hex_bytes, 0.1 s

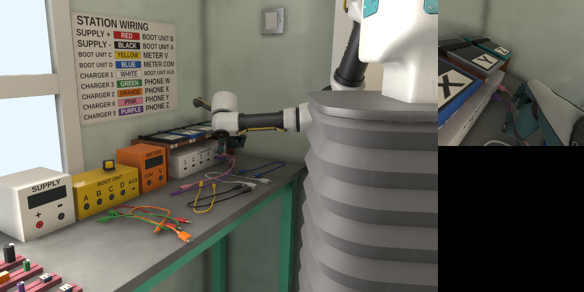R 18 301 1189, -19 96 23, 51 -10 86, 11, tips 17 28 107, 17 66 108, 7 44 74, -10 40 66, -21 39 59. Base. Camera 361, 0 23 97, 100 0 0

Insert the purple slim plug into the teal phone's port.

8326EC7BC85A8236C3E1F800800800800800800800800800800800800800800800800800800
